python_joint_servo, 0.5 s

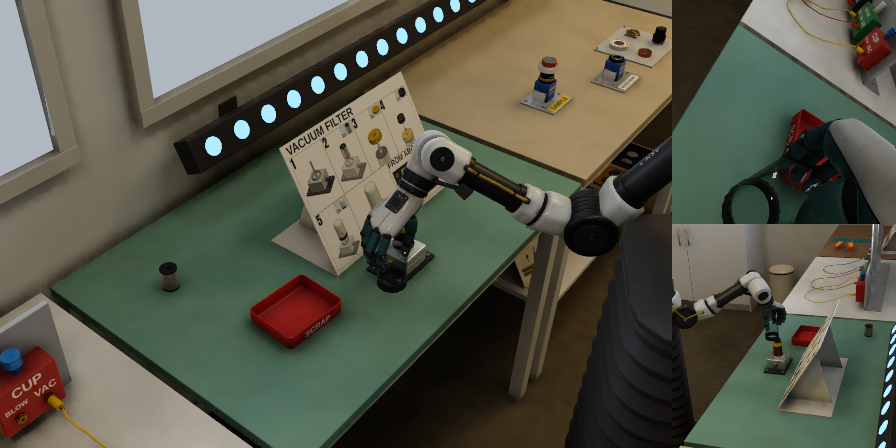R joints 27 1 90 29 -91 -43, 539 -155 131, 0 0 -100, 64 77 0, 50, tips 15 16 124, 21 81 126, 3 80 125, -12 74 122, -28 76 109. Torso joints 413. Base. Camera 423 1041 1161, 15 -77 -62, -98 -19 0
arm.servo_j([0.470, 0.022, 1.578, 0.504, -1.589, -0.754])
arm.gripper.move(0.050)
arm.move_thumb(0.015, 0.016, 0.124)
arm.move_index(0.021, 0.081, 0.126)
arm.move_middle(0.003, 0.080, 0.125)
arm.move_ring(-0.012, 0.074, 0.122)
arm.move_little(-0.028, 0.076, 0.109)
torso.move(0.413)
base.move(0.000, 0.000, 0.000)

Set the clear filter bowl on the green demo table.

arm.servo_j([0.432, 0.014, 1.437, 0.496, -1.432, -0.842])
arm.gripper.move(0.035)
arm.move_thumb(0.016, 0.036, 0.120)
arm.move_index(0.020, 0.069, 0.124)
arm.move_middle(0.004, 0.074, 0.124)
